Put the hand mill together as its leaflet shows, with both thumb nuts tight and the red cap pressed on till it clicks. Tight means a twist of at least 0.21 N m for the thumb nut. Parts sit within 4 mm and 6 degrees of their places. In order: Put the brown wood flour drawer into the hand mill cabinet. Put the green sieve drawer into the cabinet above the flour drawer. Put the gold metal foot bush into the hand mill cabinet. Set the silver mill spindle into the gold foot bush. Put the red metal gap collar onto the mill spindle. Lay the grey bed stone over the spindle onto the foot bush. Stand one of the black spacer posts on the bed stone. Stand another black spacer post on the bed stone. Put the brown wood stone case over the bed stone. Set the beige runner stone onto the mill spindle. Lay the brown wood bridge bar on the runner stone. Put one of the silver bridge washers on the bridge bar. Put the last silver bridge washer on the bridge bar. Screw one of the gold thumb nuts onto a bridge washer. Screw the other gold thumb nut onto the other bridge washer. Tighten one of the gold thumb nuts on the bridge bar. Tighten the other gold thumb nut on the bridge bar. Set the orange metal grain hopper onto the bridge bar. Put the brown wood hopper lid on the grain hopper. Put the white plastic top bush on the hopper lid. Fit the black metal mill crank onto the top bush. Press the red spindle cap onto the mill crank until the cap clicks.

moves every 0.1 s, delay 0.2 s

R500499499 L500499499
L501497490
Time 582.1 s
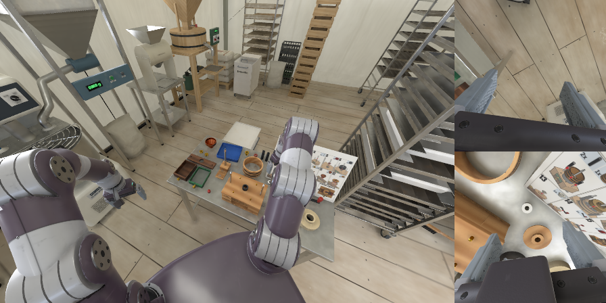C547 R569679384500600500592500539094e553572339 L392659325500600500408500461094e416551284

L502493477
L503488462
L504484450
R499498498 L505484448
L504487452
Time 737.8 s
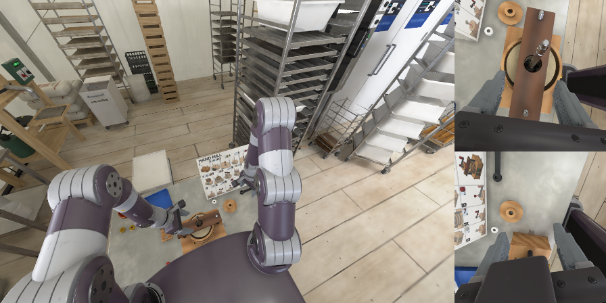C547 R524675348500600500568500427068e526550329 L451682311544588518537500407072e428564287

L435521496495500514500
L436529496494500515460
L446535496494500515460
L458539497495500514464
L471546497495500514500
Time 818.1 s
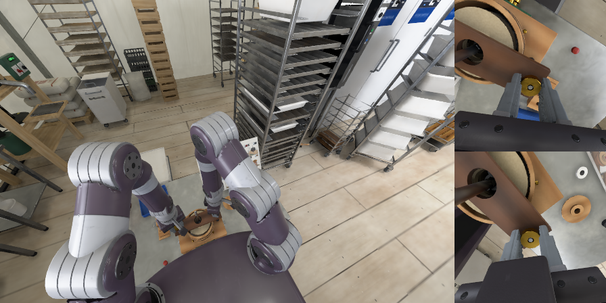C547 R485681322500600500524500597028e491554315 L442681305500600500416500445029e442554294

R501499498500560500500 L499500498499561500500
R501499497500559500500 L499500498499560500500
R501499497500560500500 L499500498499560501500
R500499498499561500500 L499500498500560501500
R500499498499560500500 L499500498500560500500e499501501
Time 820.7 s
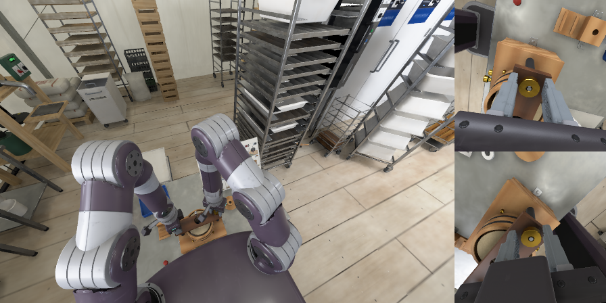C547 R485682322500600500600500492038e491555315 L442682305500600500434500575038e442555296

R501500499500440500500 L500500498500441500500
R501500498500441500500 L500500499500440500500
R501499498500440500500 L500500498500440500500
R501499499501440500500 L501500498500441500500
R501499499500440500500e502501497 L501499498500440500500
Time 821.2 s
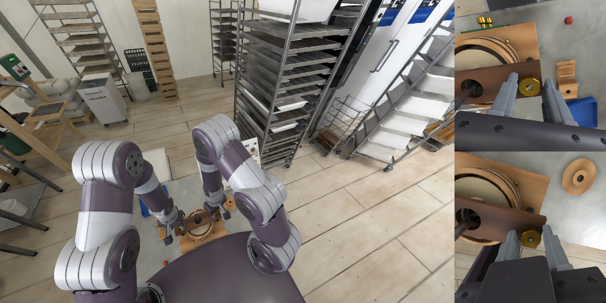C547 R485682322500600500551500586038e492555315 L442682305500600500404500473038e442555296

R500499499500441500500 L500499499500440500500
R500499499500441500500 L500498500500441500500e499500495
R500499499500442500500 L500498500500443500500e500500493
R499499499500442500500 L500499500500442500500e500501495
R500499499500442500500 L501499499500441500500e501501497
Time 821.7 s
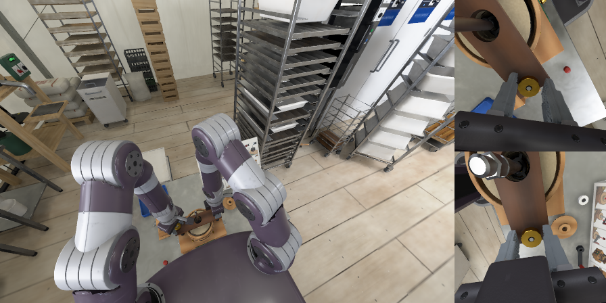C547 R485681322500600500445500584038e491554315 L442681305500600500481500402038e442555295

R500499500500440500500 L501499500500440500500e501500498
R501500499500443500462 L501499499499443500462e500501496
R501500499500463500500 L500499499499463500500e500501496
R500499499500486500500 Le500501495
L500499499499498500500e500501496
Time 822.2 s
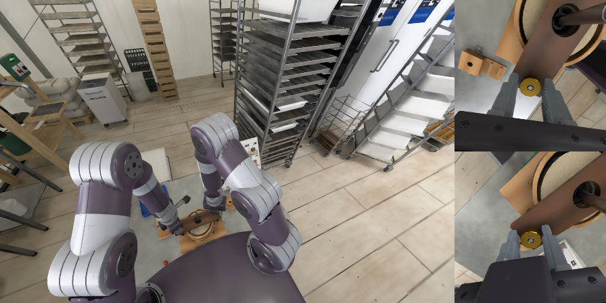C547 R485681322500600500400500501028e491555316 L442681305500600501571500430029e442555295

R500499499500503501500 L500499499499503500500e501501497
R500499499500523500500 L500500499499523501500e501501497
R500499499500546500500 L500500500499546501500e501502497
R500499499501558500500 L500500500500558501500e500500503
R501499500501561500500 L500500499500561501500
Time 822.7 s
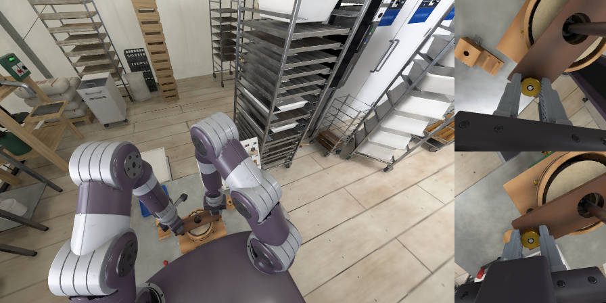C547 R485681322500600500401500511028e491555316 L442681305500600501564500423029e442555295

R501499500500561500500 L500500499500561500500
R501499499500561500500 L500500499500561500500
R501499499500561500500 L500500499500561500500
R501499499500560500500 L500500499500560500500
R501499498500561500500 L500500499500560500500
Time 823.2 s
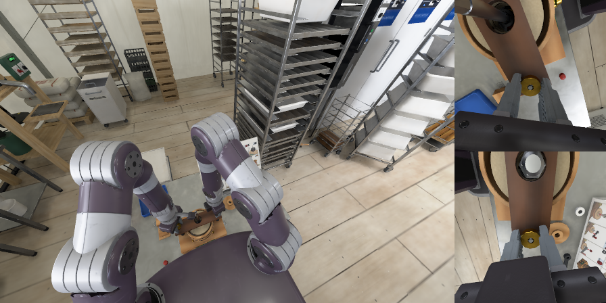C547 R485681322500600500466500594028e491555315 L442681305500600500458500409028e442555295

R501499498500560500500 L500500498500560500500
R501499498500560500500 L500500498500560500500
R502499498500560500500 L500500498500560500500
R502499497500561500500 L500500498500560500500
R502499497500560500500 L500500498500560500500
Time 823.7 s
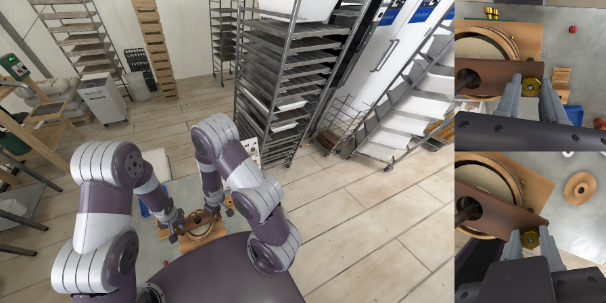C547 R484681322500600500562500579028e491555315 L442681305500600500401500487028e442555295

R501499497499560500500 L499500498500560500500
R501499497499561500500 L499500498500560500500
R501499497499561500500 L499500498500560500500
R500499497499560500500 L499500499500560500500
R500499497499560500500 L499500499500560500500
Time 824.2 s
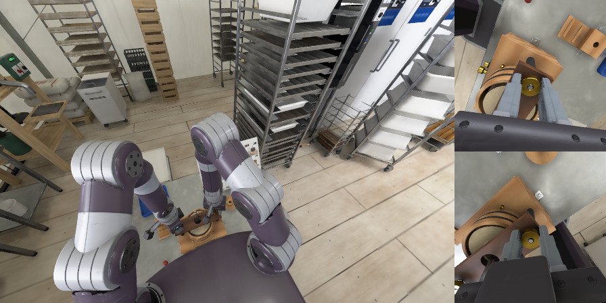C547 R485681322500600501598500478028e491555315 L442681305500600500445500584028e442555295

R500499497500560500500 L499500499500560501500
R500499497500561500500 L499500500500561501500
R500500498500558501500 L498500500500557500500
R500500498500537501500 L498500500500537500500
R500499498500514500500
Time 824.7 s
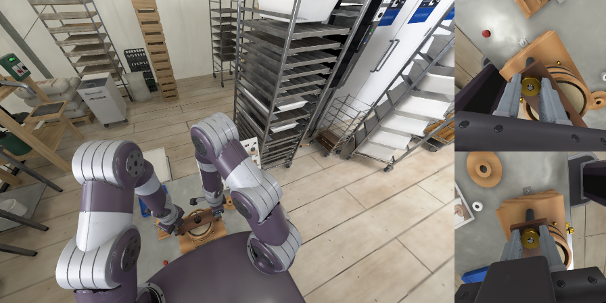C547 R485681322500600500512500401028e491555316 L442681305500600500561500580028e442555296

hold
R500499498500500500500
hold
hold
L500499499500500500500
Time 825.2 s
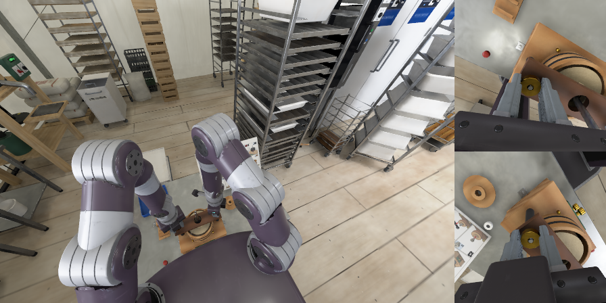C547 R485681322500600500489500401028e491555315 L442681305500600500577500564028e442555296

hold
hold
hold
L500499499500500500500
hold
hold
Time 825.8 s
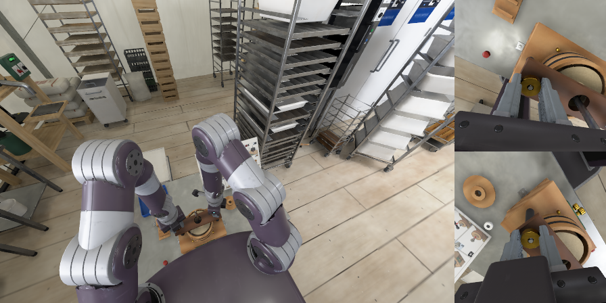C547 R485681322500600500489500401028e492555315 L442681305501600499578500563028e442555296

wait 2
R499499499500476500515 L499500499501474501514
R499499499500452500510 L499500500501450501510
R499500499500442500500 L499500499500441500500
R500500499500441500500 L500500499500441500500
R500500499500442500500 L500500499500442500500
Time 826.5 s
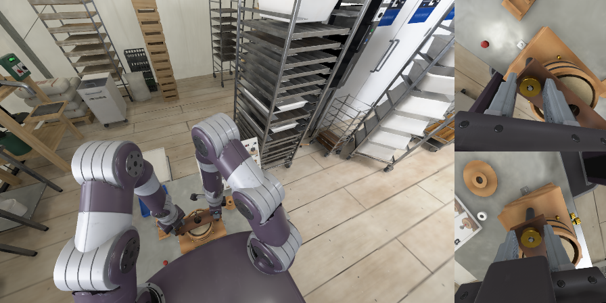C547 R485681322500600500522500403038e491555315 L442681305500600500551500586038e442555296

R501499498500443500500 L501499499500443500500
R501499498500442500500 L501499498500442500500
R501500499500443500500 L500500498500443500500
R501500499500443500500 L500500498500443500500
R500499499500443500500 L500500498500443500500
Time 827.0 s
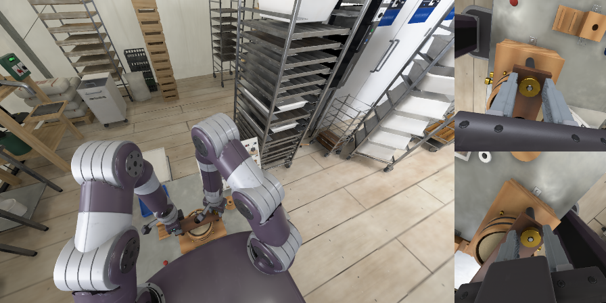C547 R485681322500600500599500485038e491555316 L442681305500600500439500579038e442555295

R500499499500443500500 L500500499500442500500
R501500499501443500500 L500500499500443500500
R501500499501443500500e498501500 L500500499500443500500e499501495
R501500499500442500500 L500499499500442500500
R501500498500442500500 L500499498500442500500
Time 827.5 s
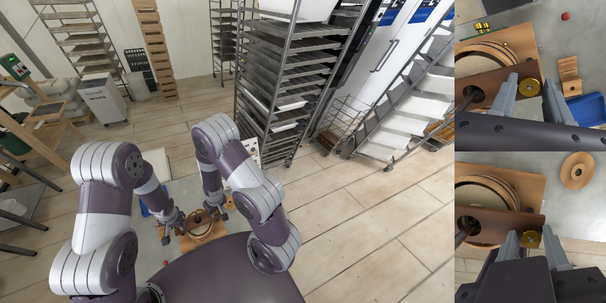C547 R485681322500600500560500580038e491555315 L442681305500600500401500484038e442555294

R501499499500443500500 L501499499500443500500
R500499499500443500500 L501500499500443500500e501501499
R500499500500443500500 L501499500500443500500e501500497
R500499499500443500500e501500498 L500499500500443501500e501499501
R500499499500442500500e501500497 L500499499500442501500e500499503
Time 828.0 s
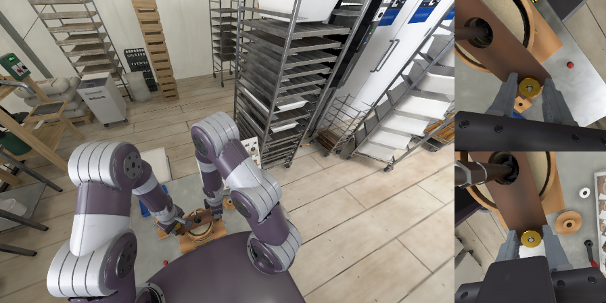C547 R485681322500600500468500595038e491554316 L442681305501600500458500409038e442555294

R500499499500443500500e500500498 L501499499500443500500e500500501
R500499499500447500462e500500500 L501499499500447500462e500500500
R500499499500467500500e500500500 L500499499500467500500e500500501
R500499499500489500500e506501494 L500499499500489500500e500501492
Re506501494 Le500501492
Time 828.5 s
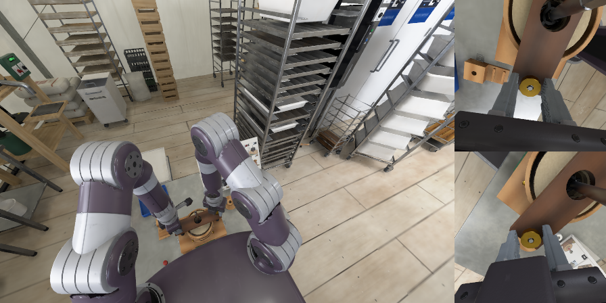C547 R485681322500600500401500512029e491555316 L442681305500600500563500422029e442555295

R500499499500504500500e501500500 L500499499500504500500e500500501
R500499499500525500500e501500499 L500499499500525500500e500500500
R501499499500548500500e501501499 L500499499500548500500e499500498
R501499499500558500500e502500498 L500499499500559500500e500500496
R501499499500561500500 L500499499500561500500e500501494
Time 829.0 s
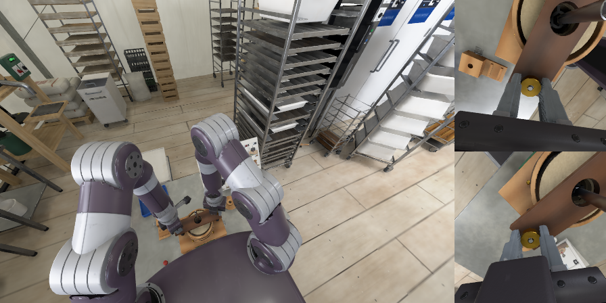C547 R485681322500600500406500533029e491555316 L442681305500600500546500411029e442555295

R501499499500561500500 L500499499500561501500
R501499499500559500500 L500499499500559501500
R502499499500549500500 L500499499500549501500
R502499499500538500500 L501498499500537500500
R502499498500532500500 L500498499500532500500
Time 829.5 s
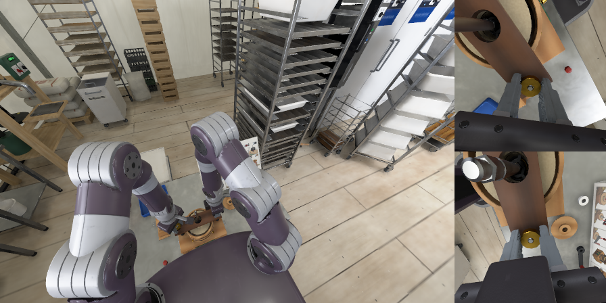C547 R485681322500600500485500599029e491554316 L442681305500600500443500418029e442554294

R502499498500531499500 L500498499500531500500
R502499499500531499500e499500500 L500498499500530500500e499500496
R502499499500531500500 L500499498500530500500
R501499499499531500500 L500498498499531500500
R501499499499530500500 L500498498499530500500
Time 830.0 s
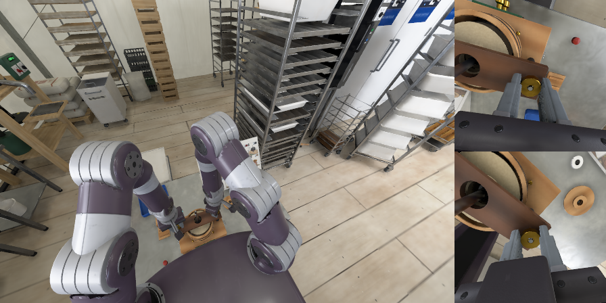C547 R485681322500600500537500593029e491554315 L442681305500600500409500458029e443554294

R501499499500523500500 L500498498499523500500
R500499499501494500500 L500500499500494500500
hold
hold
R500499499500499500500
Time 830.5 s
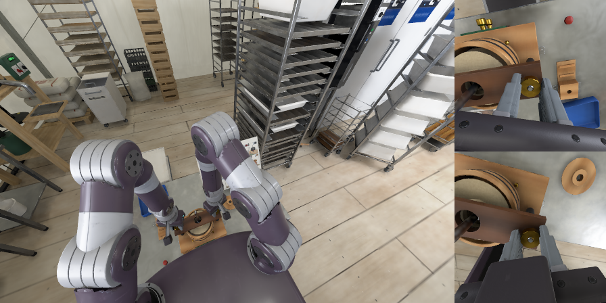C547 R485681322500600500562500578029e491554316 L442681305500600500401500487029e442554296

hold
R500499499500502500500
R500499499500513500500
R500499499500525500500
R500499499500530500500
R500499499500531500500
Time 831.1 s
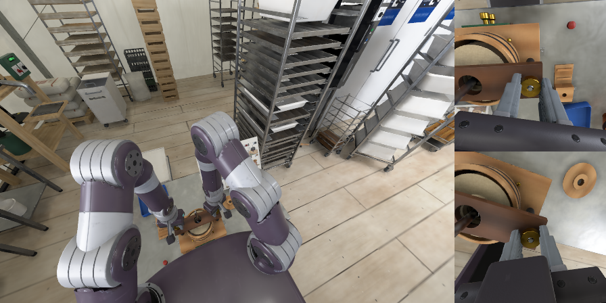C547 R485681322500600500567500574029e491554316 L442681305500600500401500486029e442554296

R500499499500532500500
R500499499500491500500 L500499499500500500500
hold
hold
hold
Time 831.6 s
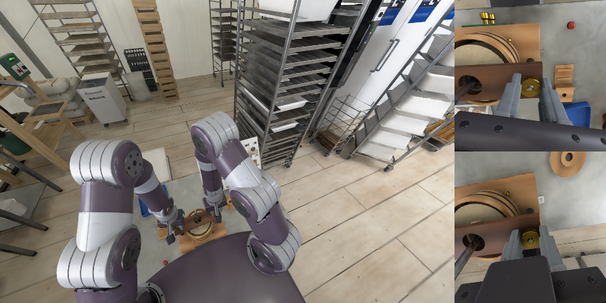C547 R485680322500600500585500553028e491554316 L442681305500600500401500486029e442554295

hold
L500499499500503500500
L500499499500506500500
L500499499500508500500
L500499499500508500500
L500500499500507500500
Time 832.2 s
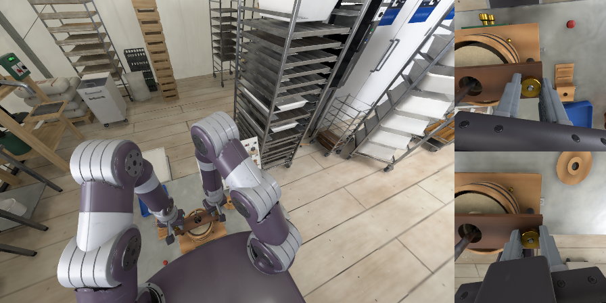C547 R485680322500600500584500555028e491554316 L442681305500600500401500489029e442554295

L500500499500507500500
hold
hold
hold
hold
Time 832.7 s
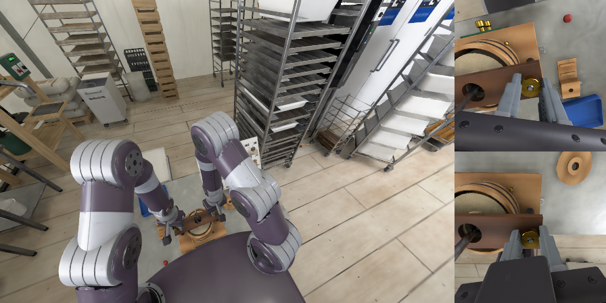C547 R485681322500600500583500555028e491554316 L442681305500600500400500501028e442554296

hold
L500500499500511500500
L500500499500522500500
L500499499500527500500
L500499499500525500500
L500499499500517500500
L500499499500499500500
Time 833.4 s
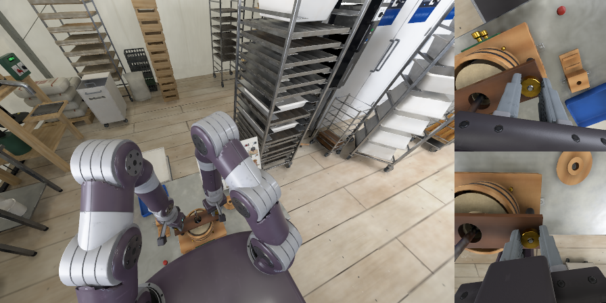C547 R485680322500600500583500555028e491554316 L442681305500600500404500529028e442554296

hold
hold
hold
hold
R500499499500500500515 L500499499500499500515
hold
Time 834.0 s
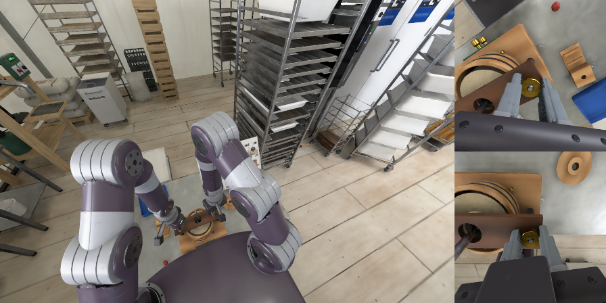C547 R485680322500600500583500555028e491554316 L442681305500600500405500533028e442554296

hold
R500496499 L500494499
R501491499 L500487499
R501489499 L501482498
R501489499 L501481498
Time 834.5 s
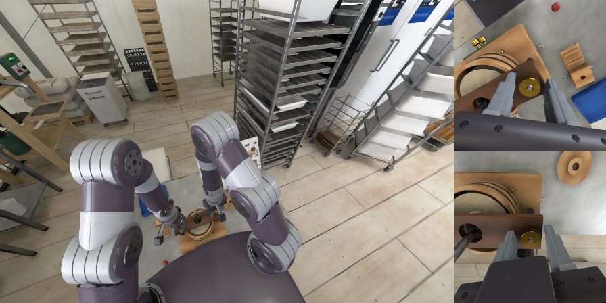C547 R485679322500600500583500555043e492552315 L442679305499600500405499532043e443552294

R503489501 L500482499
R511490506 L496481500
R521491513 L489483503500501500500
R534488522 L476492508
R545485529 L463504514
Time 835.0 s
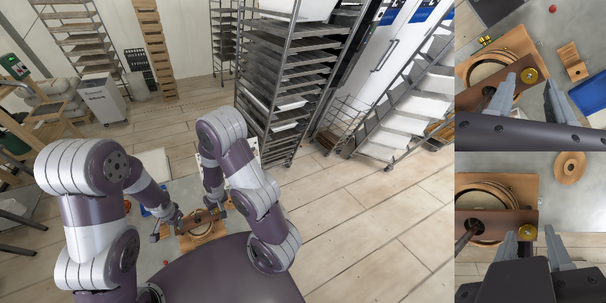C547 R488674325500600500583500555043e498548315 L441669305500600500405500532043e441544285

R551484532e547492502 L449514519500501500500e465517515
R553484532e544494498 L440521522e459525519
R549485528 L437526522500501501500e457530520
R542486524 L437528523500501502475e458533519
R532490519 L438527522501502502500e460535515
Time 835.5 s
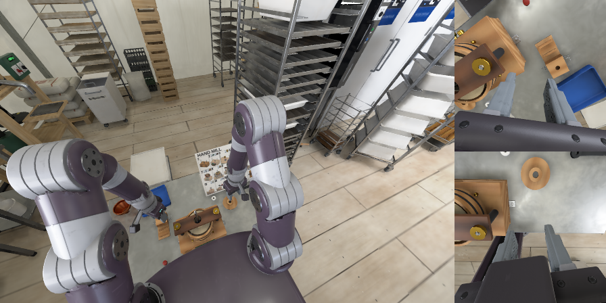C547 R509667338499600499583502555043e517544316 L420673313502600500406501534043e426550289

R523493513 L439526521e463535510
R512496506 L439525520501501502500
L438524521500502502500
L439525522
L441527522501501501500
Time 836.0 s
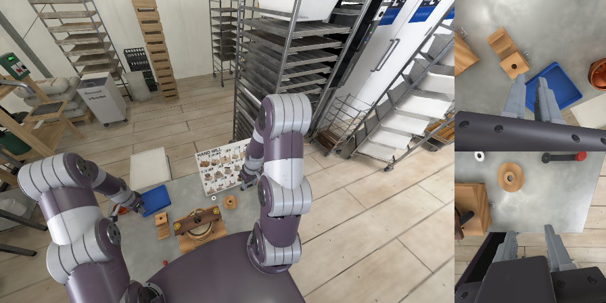C547 R524662347499600500583501555043e527542316 L388687325501600500407501536018e406568296

R501500499 L445528520
L452528517501501502500
L467526511
L482521506
L494511502
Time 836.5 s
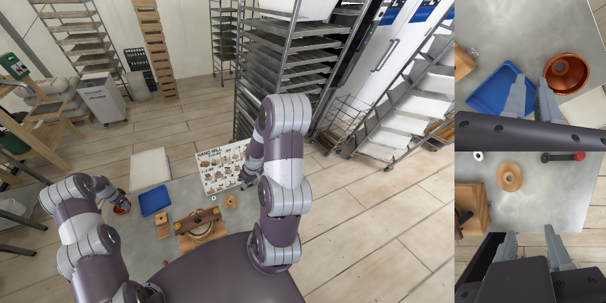C547 R524662347500600500583500555043e527542316 L357702337501600499408501539018e390600298

L499504500
hold
hold
hold
hold
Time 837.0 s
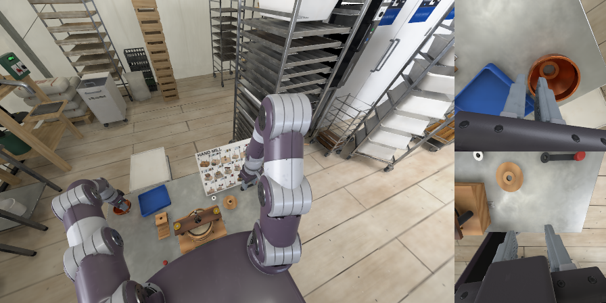C547 R524662347500600500583500555043e527542316 L354707338500600500408500539018e389604298

hold
L501498500
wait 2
Re499497508 L501501499
L502510500
L502519501
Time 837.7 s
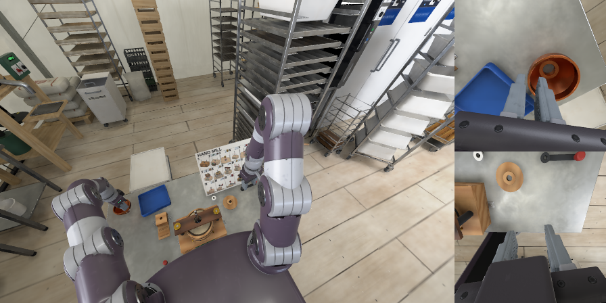C547 R524663348500600500583500555043e527543317 L354708338500600500408500539018e389605298

L502521501
L501516500
L501509499
L501503499
hold
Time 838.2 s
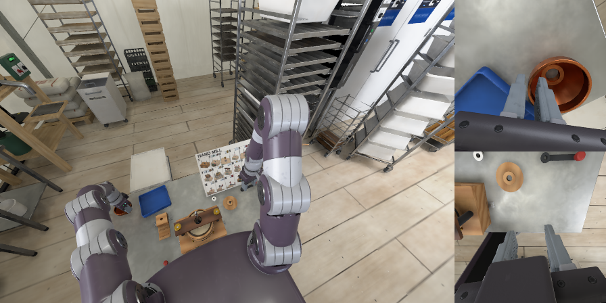C547 R524664347500600500583500555043e527543318 L354718338500600500408500539018e390616299

L501499499500500500482
hold
hold
hold
hold
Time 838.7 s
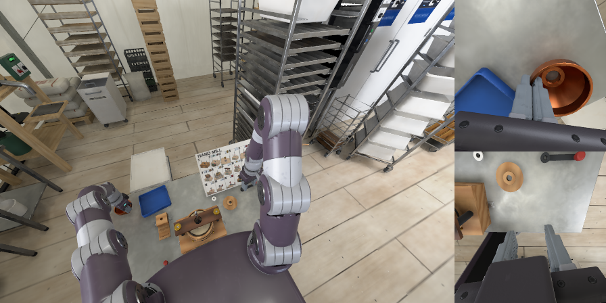C547 R524664347500600500583500555043e527543318 L354718339500600500408500539005e390616299

hold
L504487498500502500500
L509475496500505500500
L523466492500511500500
L538463487500519500500
L547460485500525500500
L551460485499529500500
